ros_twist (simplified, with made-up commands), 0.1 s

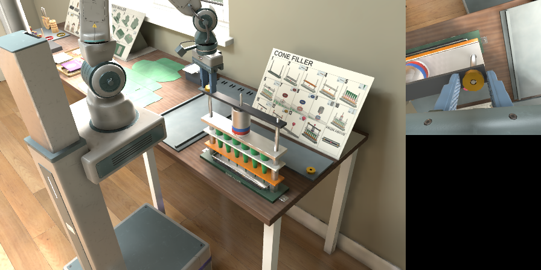R 298 -218 289, 0 0 -100, 28 96 0, 38. Base. Camera -470 -913 832, 59 57 -58, 66 -75 -7

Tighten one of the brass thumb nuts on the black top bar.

twist: {linear: {x: 0.000, y: 0.000, z: 0.000}, angular: {x: 0.00, y: 0.00, z: 1.44}}
gripper: {position: 0.038}
cmd_vel: {linear: {x: 0.000, y: 0.000}, angular: {z: 0.00}}
